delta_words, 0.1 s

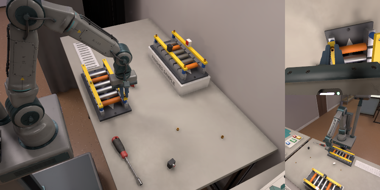R -78 749 723, 0 100 0, -95 0 -31, 9. Base. Camera 843, 0 72 69, 100 -1 0

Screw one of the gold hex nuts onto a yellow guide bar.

R down 1 away 1 cw 29 close 9 B500500500
